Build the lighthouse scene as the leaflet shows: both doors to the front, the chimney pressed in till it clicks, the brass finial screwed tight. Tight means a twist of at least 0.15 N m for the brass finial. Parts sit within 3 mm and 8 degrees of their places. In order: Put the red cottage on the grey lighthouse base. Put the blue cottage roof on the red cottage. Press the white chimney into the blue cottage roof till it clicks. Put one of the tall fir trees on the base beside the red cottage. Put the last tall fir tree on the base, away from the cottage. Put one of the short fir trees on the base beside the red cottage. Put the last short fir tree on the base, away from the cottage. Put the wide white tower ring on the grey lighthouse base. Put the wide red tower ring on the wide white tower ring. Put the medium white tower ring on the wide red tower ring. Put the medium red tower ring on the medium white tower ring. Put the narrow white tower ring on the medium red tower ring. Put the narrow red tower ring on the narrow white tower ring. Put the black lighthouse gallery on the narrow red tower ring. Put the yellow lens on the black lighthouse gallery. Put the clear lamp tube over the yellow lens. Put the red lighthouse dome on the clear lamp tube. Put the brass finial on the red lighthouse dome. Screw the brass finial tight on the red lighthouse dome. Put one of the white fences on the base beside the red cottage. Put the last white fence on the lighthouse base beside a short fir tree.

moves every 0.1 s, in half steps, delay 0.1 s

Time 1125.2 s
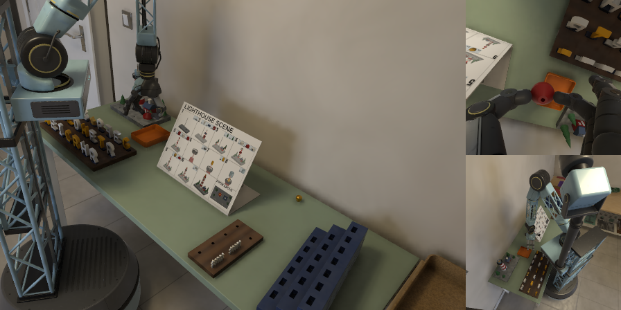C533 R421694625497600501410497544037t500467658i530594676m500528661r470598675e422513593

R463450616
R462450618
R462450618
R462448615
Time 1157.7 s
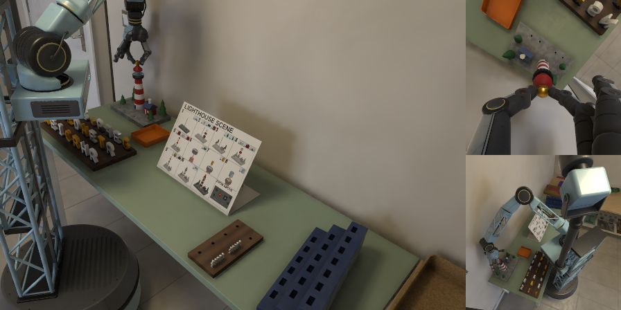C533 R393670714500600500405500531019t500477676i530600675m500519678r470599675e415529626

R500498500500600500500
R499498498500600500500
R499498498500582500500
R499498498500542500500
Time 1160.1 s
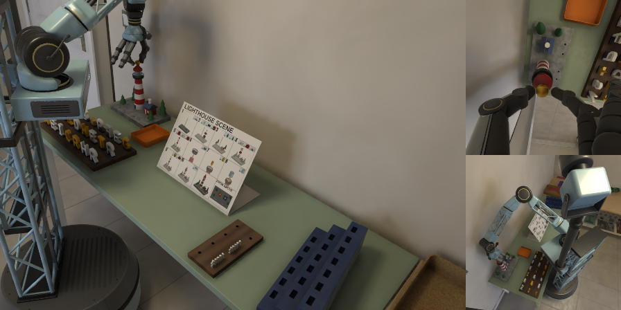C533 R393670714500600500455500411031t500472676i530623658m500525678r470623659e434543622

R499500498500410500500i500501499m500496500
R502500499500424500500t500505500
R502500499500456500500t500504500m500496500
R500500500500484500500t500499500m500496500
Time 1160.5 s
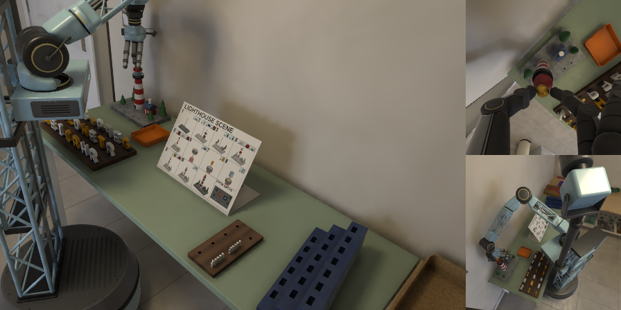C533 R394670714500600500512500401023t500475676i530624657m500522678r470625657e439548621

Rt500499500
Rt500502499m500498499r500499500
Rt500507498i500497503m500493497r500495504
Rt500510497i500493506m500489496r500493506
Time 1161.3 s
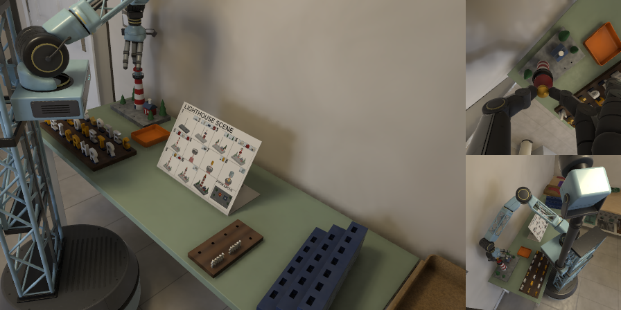C533 R393670714500600500484500401019t500477675i530615665m500519677r470614665e436546622

R499500498500592500500i500492505r500492505
R500500500500592500500i500492505r500492505
R500500500500592500500i500493504r500492505
R500500500500592500500i500493504r500492504e466472506
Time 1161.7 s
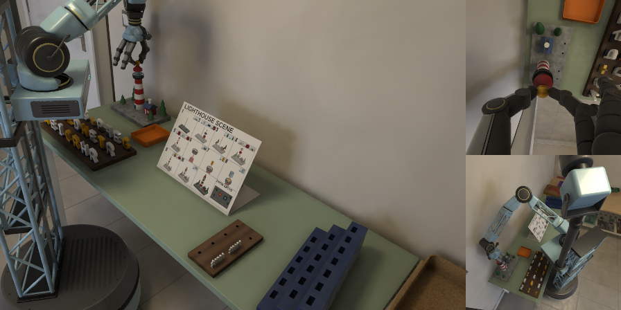C533 R393670714500600500426500433019t500477675i530605671m500519677r470604672e428538624

R502498499500594500500i500494503r500491504
R502500499500596500500i500495503r500493503
R500500500500596500500i500496502
R500498500500596500500
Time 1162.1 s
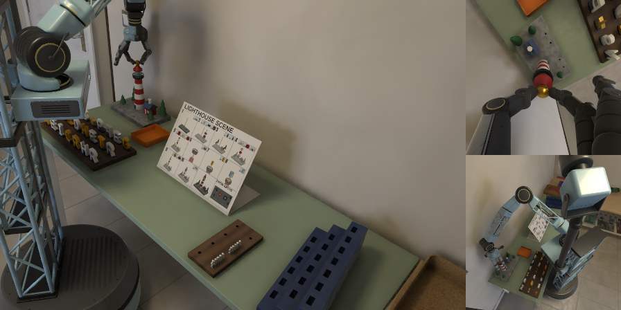C533 R393670714500600500400500497019t500477675i530599675m500519677r470595675e420532625

R500500500500596500500
R500500500500596500500i500498501
R500500500500598500500e460480508
R502500499500600500500
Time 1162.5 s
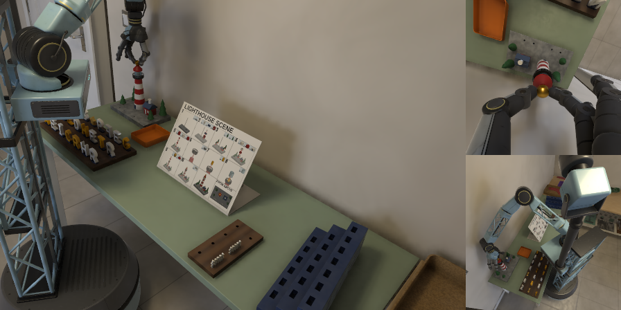C533 R393670715500600500422500563019t500477675i530597676m500519677r470595676e410527627

R500500500500600500500
R500500500500582500500
R500500500500542500500
hold
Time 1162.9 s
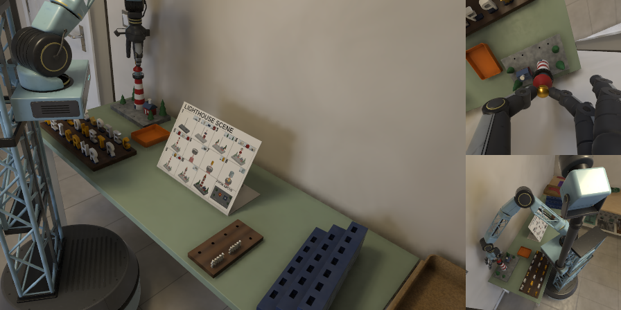C533 R393670715500600500468500595019t500477675i530596676m500519677r470595676e403524628

R500500500500500500500
hold
hold
R499500498500496500500t500505498m500494498
R497498500500486500500t500501500m500499500
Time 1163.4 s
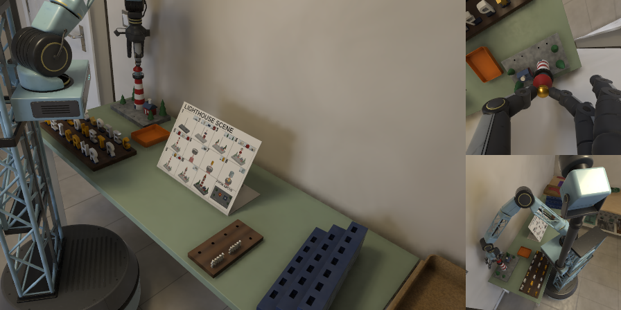C533 R393670715500600500467500594019t500477675i530596676m500519677r470595676e403524628

R497500500500454500500t500499500m500501500
R497500500500420500500
R500500500500404500500t500499500m500501500
R501500502500402500500m500501500
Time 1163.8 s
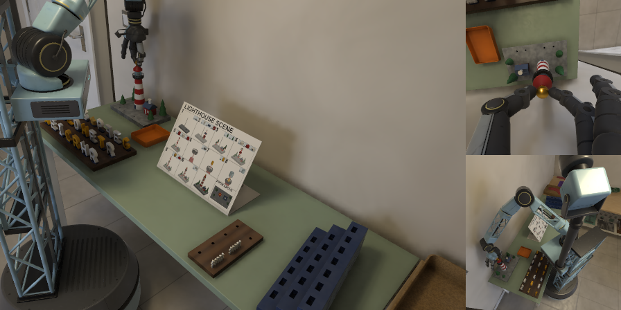C533 R393670715500600500426500568022t500475676i530596676m500520677r470595676e409527627

R500500500500402500500t500497500i500502499m500503500r500502499
R500500500500402500500m500503500
R500500500500402500500t500498499
R502500499500404500500i500513493m500502500r500513494e549530489
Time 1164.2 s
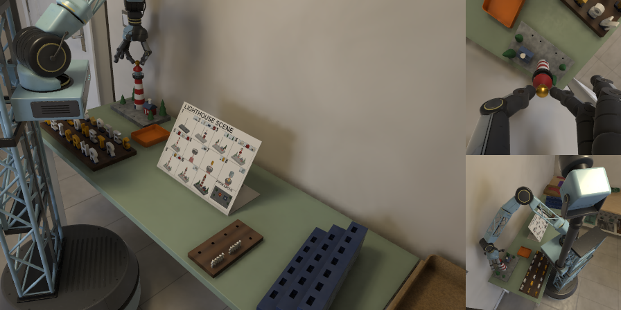C533 R393670714500600500400500502028t500472676i530598675m500523677r470596675e418532625

R500500497500406500500t500499500i500517490m500502501r500520489
R500500497500406500500i500520487m500502501r500516490
R499500498500406500500i500515489r500515489
R500500500500408500500m500501500r500511491
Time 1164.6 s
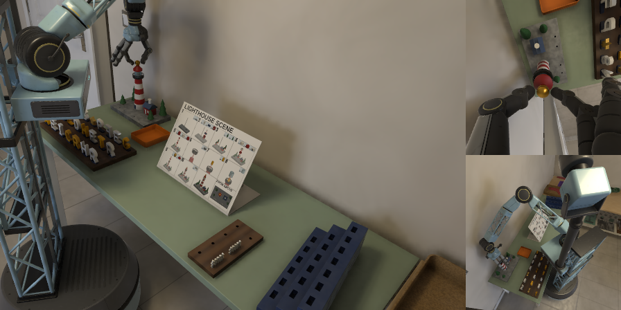C533 R393670714500600500417500444030t500472676i530616664m500525678r470614666e426537624

R500500497500408500500i500506495r500509493
R500500497500410500500t500501500i500504496m500499500r500505496e542536490
R499500498500410500500t500504500m500495500
R502502499500410500500t500505500
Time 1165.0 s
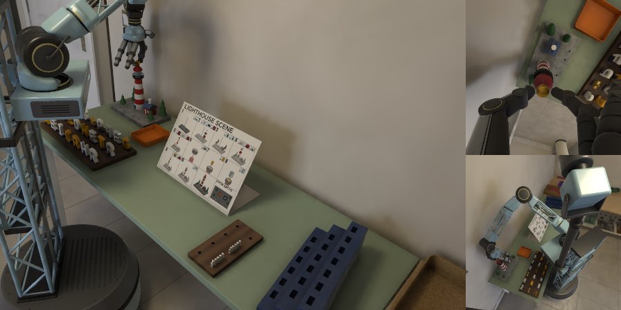C533 R394670714500600500479500402029t500472676i530624658m500524678r470625657e436545622

R500500500500424500500m500495500
R500500497500456500500t500505500m500495500
R499500498500484500500t500505500m500499500
Rt500501500m500498499
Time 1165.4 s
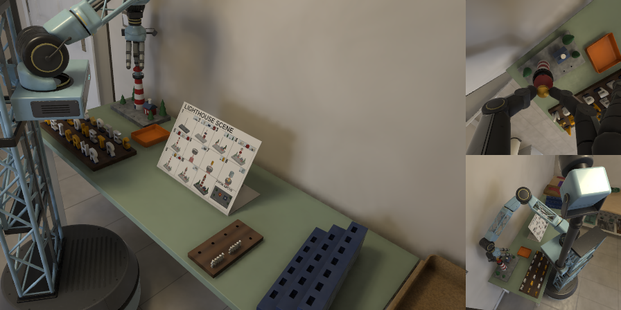C533 R394670714500600500516500401021t500476676i530625657m500520679r470625657e439549621

Rt500503498i500498502m500493497r500497502
Rt500506497i500493506m500488495r500493506
Rt500508497m500486495r500493506
R500500500500514500500i500492506r500492506
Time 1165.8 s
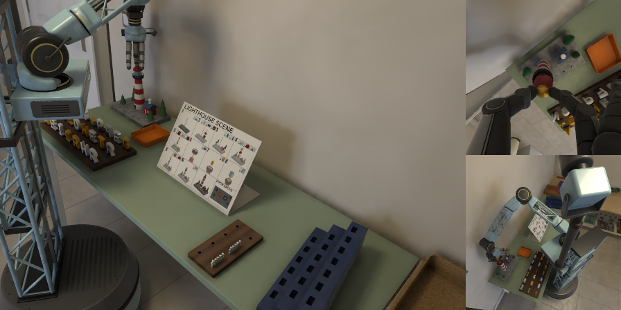C533 R394670714500600500515500401019t500477675i530620661m500519677r470620661e439549621

R500498500500548500500i500492506m500488496r500492506
R500498500500578500500i500492506r500492506e477474504
R500498500500590500500i500492505r500492505
R500498500500592500500i500492505r500492505
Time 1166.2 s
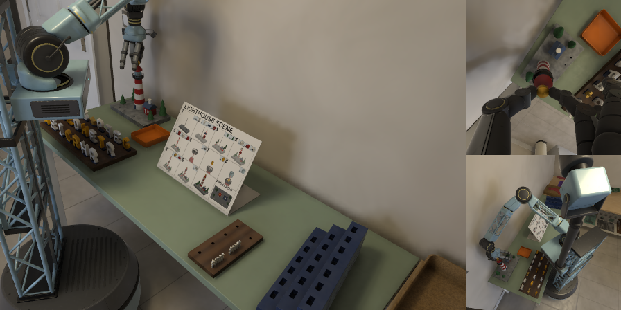C533 R393670714500600500468500405019t500477675i530611668m500519677r470610668e435544622

R500498500500592500500i500492505r500492505
R500498500500592500500i500492505r500492505
R500498500500592500500i500492505r500492504
R500498500500594500500e464472505
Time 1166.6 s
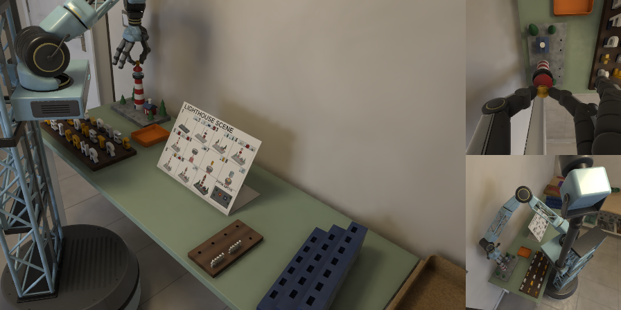C533 R393670714500600500415500447019t500477675i530601674m500519678r470600674e426537624

R502498499500596500500
R502500499500596500500r500497501
R502500499500596500500
R502500499500596500500
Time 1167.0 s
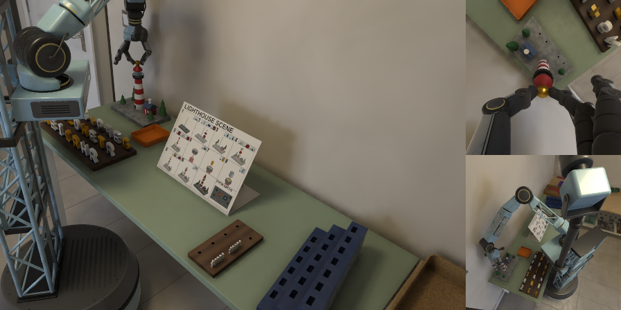C533 R393670714500600500401500514019t500477675i530598675m500519678r470596676e418531625

R502500499500596500500
R502500499500598500500
R502500499500600500500
R502500499499600498500
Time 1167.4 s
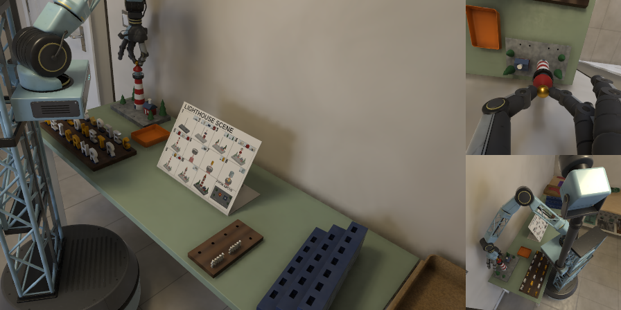C533 R393670715500600500435500576019t500477675i530598676m500519678r470595676e408526627

R500498497499582498500
R500498497500542500500
hold
R502500499500500500500
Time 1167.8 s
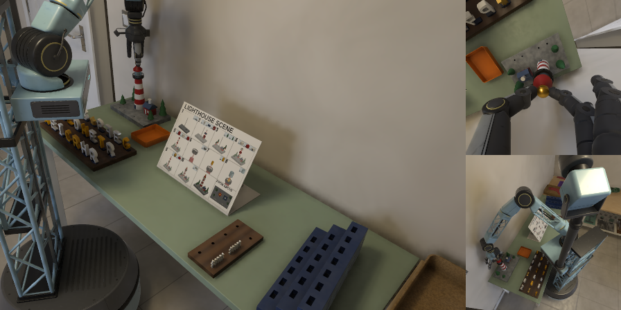C533 R393670715500600500468500595019t500477675i530598676m500520678r470595676e403524628

hold
hold
R500498497500494500500t500504499m500493498
R499498498500486500500t500501500m500499500
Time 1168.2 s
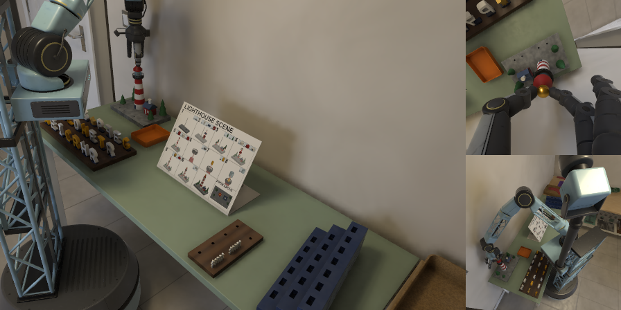C533 R393670715500600500467500594019t500477675i530598676m500520678r470595676e403524628

R499500498500454500500t500499500m500501500e529510494
R499500498500420500500
R502500499500404500500t500499500m500501500
R500500500500402500500t500499500
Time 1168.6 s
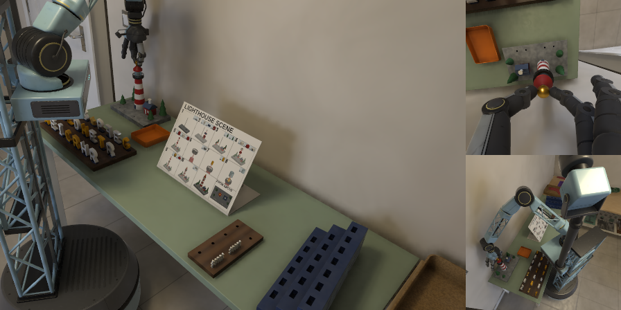C533 R393670714500600500426500568023t500476676i530598676m500522678r470595676e410527627

R499500498500402500500t500496500m500503500
R500500500500402500500
R500500500500402500500
R500500500500404500500i500513492m500502500r500514493
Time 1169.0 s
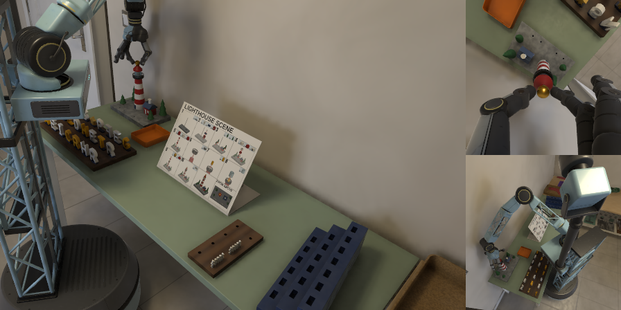C533 R393670714500600500400500502029t500473676i530598676m500525678r470595676e419532625

R500500497500406500500i500520487r500520489
R500500497500406500500i500520487r500520488e546534489
R499500498500406500500i500515489r500515489
R500500500500406500500i500509493r500511491
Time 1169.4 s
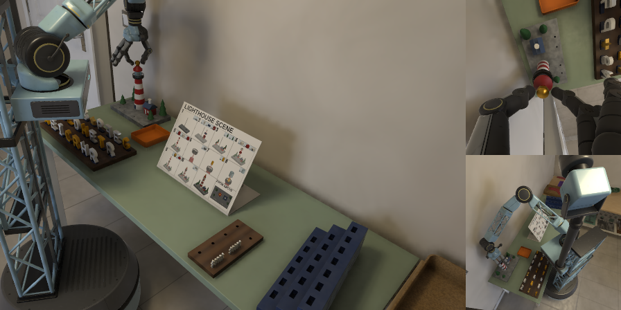C533 R393670714500600500422500437030t500472676i530620661m500526678r470617664e429539623

R500500500500408500500
R500500500500410500500i500503497m500498499r500505496
R502500499500410500500t500504500m500495499
R499500498500410500500m500495500e536536493
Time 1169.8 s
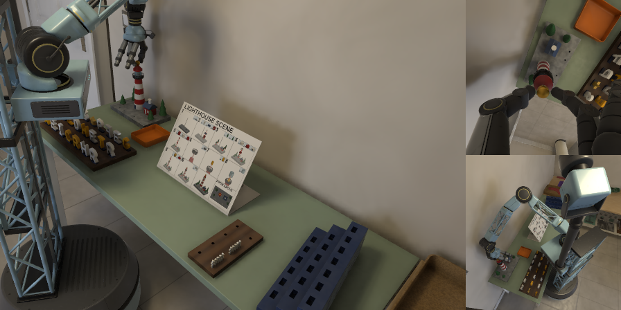C533 R394670714500600500479500402028t500473676i530624658m500524678r470625657e436545622

R499500498500424500500t500504500m500496500
R502500499500456500500t500504500m500496500
R500500500500484500500t500499500m500495500
Rt500501500m500499500
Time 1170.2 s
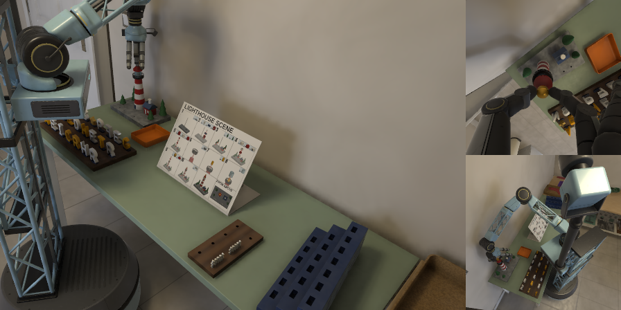C533 R394670714500600500516500401021t500476676i530625657m500520678r470625657e440550621

R499500498t500503499i500498501m500495498r500499501
Rt500507498i500493506m500491496r500495504
Rt500509497i500493506m500488495r500491508
R499500498500514500500t500509497i500492506
R499500498500548500500t500509497i500492506m500488496r500492506
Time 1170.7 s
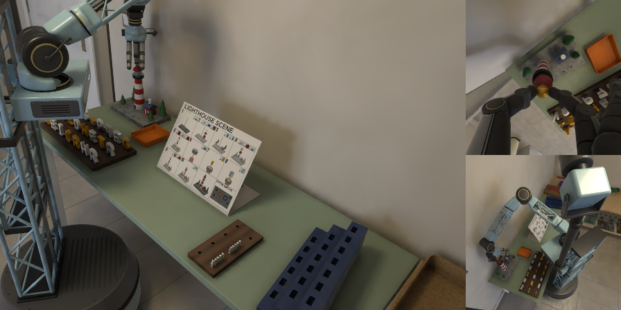C533 R394670714500600500515500401019t500476676i530619662m500519677r470619662e439549621

R497500500500578500500i500492506r500492506
R497498500500592500500i500492505r500492506
R499498498500592500500i500492505r500492505e470470505
R497498500500592500500i500492505r500495503
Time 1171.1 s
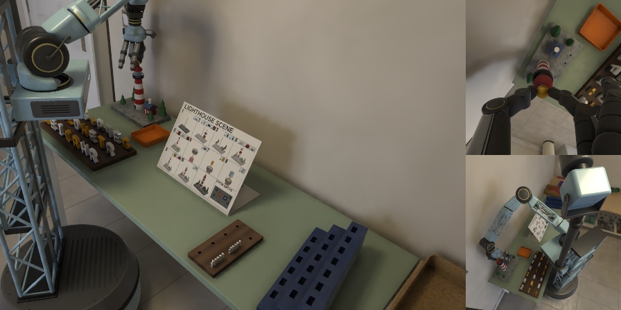C533 R394670714500600500460500409019t500477675i530609669m500519678r470610669e433542622

R498500501500592500500i500492505r500498501
R498500501500592500500i500492504r500496502
R500500500500594500500
R500500500500596500500i500495502r500496502
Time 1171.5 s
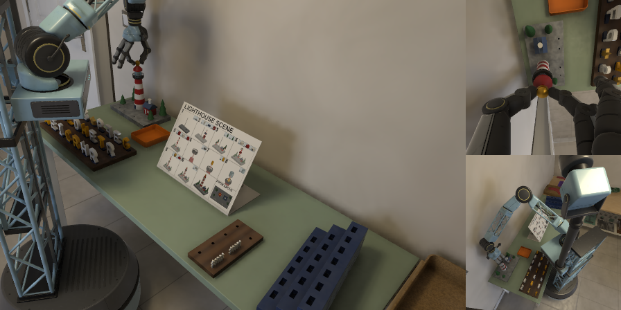C533 R393670714500600500411500454019t500476676i530599674m500518678r470604672e425536624

R497500500500596500500i500496502r500496502
R498500501500594500500
R498500501500594500500r500496502e461478510
R498502501500596500500
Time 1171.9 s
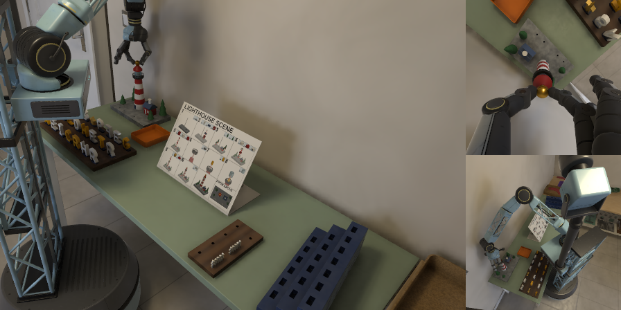C533 R393670714500600500403500523019t500476675i530595676m500518678r470600674e416530626

R500500500500600500500
R500500500500600500500r500497501
R500500500500600500500
R500500500500582500500
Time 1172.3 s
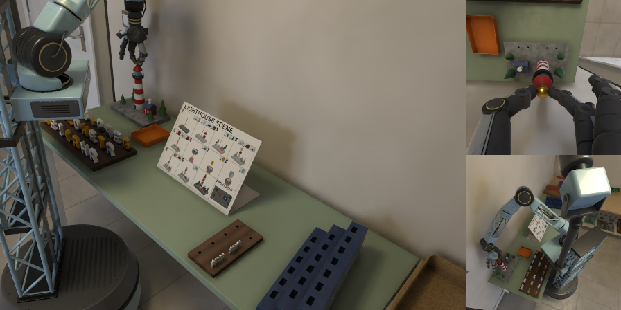C533 R393670715500600500443500582019t500476676i530594677m500518678r470597676e406525628

R498500501500544500500r500498500
hold
hold
R497500500500494500500t500507498m500491497
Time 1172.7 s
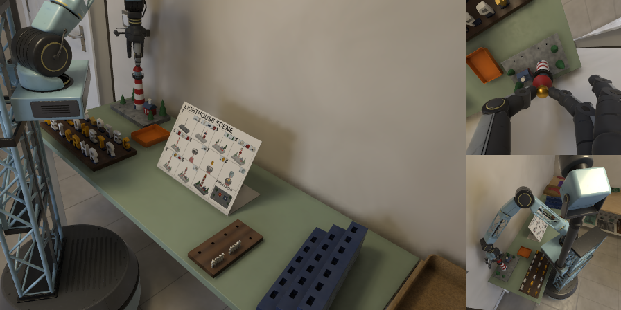C533 R393670715500600500469500595019t500476676i530594677m500518678r470594676e403524629

R497500500500484500500t500503499m500497499
R499500498500452500500t500499500m500501500
R497500497500420500500
R497500497500402500500t500499500m500501500
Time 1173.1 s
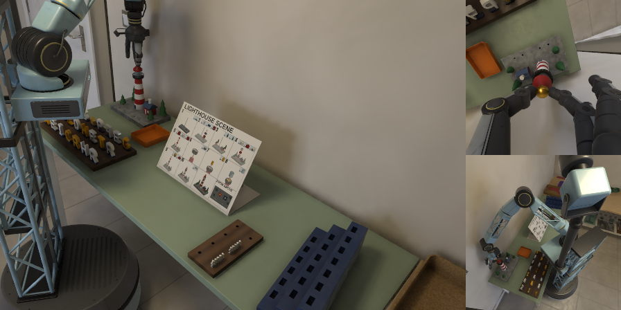C533 R392670715500600500448500585021t500475676i530594677m500519678r470594676e407526628

R499500498500400500500m500501500e552524490
R500500500500402500500t500498500m500503500
R502502499500402500500t500497500m500503500
R500502497500402500500t500496500m500503500
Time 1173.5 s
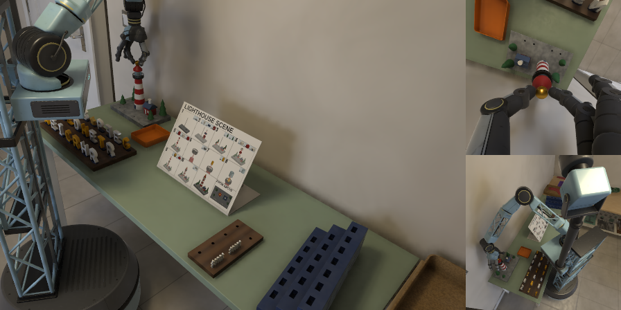C533 R392670714500600500404500529025t500473676i530594677m500521678r470594676e417531626

R500500497500404500500t500498500
R502500499500406500500i500514493m500503500r500514493
R502500499500406500500t500501500i500517491r500520489
R502500499500406500500i500521487r500523487e546536489
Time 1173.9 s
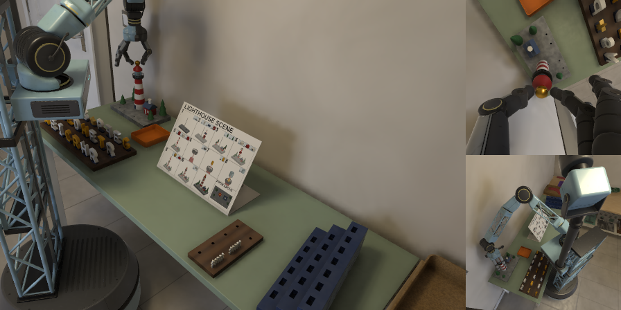C533 R393670714500600500409500459030t500471676i530601674m500524678r470601673e426537624

R502500499500406500500i500515490r500517489
R502500499500408500500i500513490m500501500r500511492
R502500499500410500500t500501500i500509492m500499500r500506495
R502500499500410500500t500505500m500496500
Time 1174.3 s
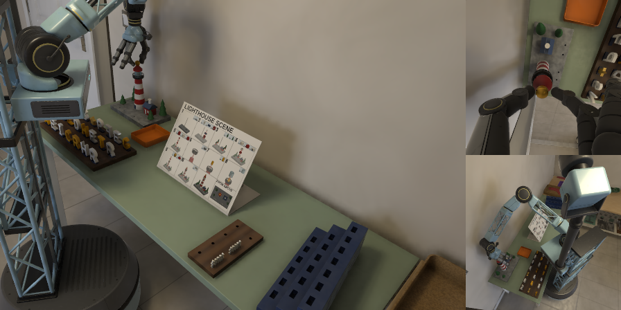C533 R393670714500600500455500411031t500471676i530621660m500526678r470622660e434544622

R502502499500410500500r500502498
R500500500500424500500t500505500m500495500e529532494
R500500500500456500500t500499500m500495500
R500500500500484500500m500495500
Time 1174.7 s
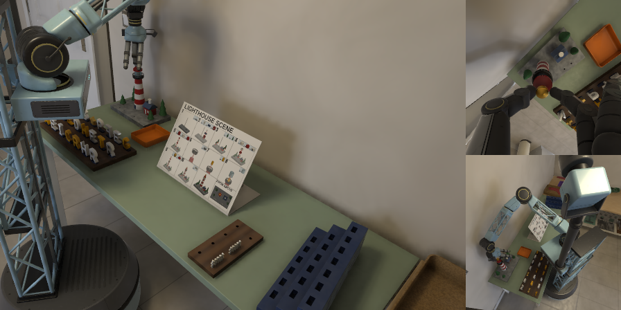C533 R394670714500600500513500401023t500475676i530619662m500521678r470624657e440550621

Rm500495500
Rt500504499i500505496m500497499r500499500
Rt500508498i500502498m500492497r500495504
Rt500511497i500497502m500488495r500493506
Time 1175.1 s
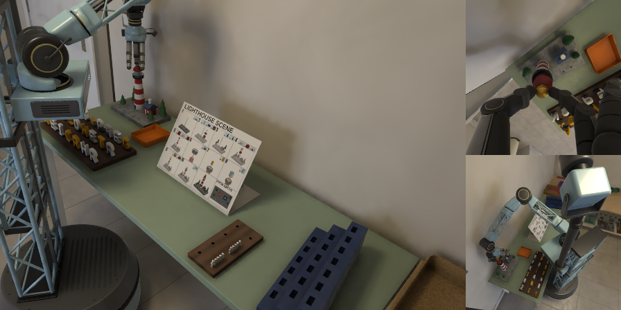C533 R394671714500600500515500401021t500475676i530620661m500519678r470623658e440550621

R500500500500514500500i500493506m500488495r500492506
R499498498500548500500t500510497i500493505m500487495r500492506
R499498498500578500500i500496503r500492506
R499498498500590500500i500497502r500492505
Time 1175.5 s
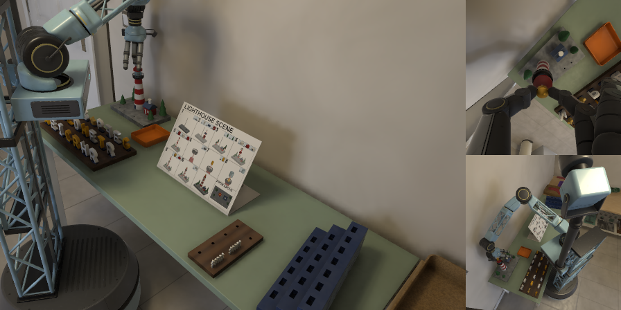C533 R394671714500600500484500401019t500476676i530611668m500518678r470613666e437546622

R499498498500592500500i500495503r500492505e470468505
R497498500500592500500i500497502r500492505
R497498500500592500500i500496502r500492505
R497498500500592500500i500496502r500492505
